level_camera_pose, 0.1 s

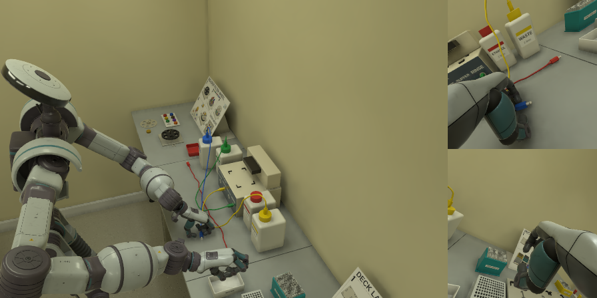R 46 1151 909, 54 84 3, 84 -54 6, 16, tips 24 33 133, 26 84 135, 8 54 93. L -116 1395 1318, 3 99 -10, -97 0 -26, 16, tips 24 -33 133, 26 -84 135, 9 -54 93. Base. Camera 1394, 0 56 83, 100 0 0
R511788477554584503584446506016t500500500i500500500m500500500 L471849580503599490403500474016t500500500i500500500m500500500 B500500500

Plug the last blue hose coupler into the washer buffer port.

Ri499500500m500499500 L471849580503599490403500474012t500496500i500504500
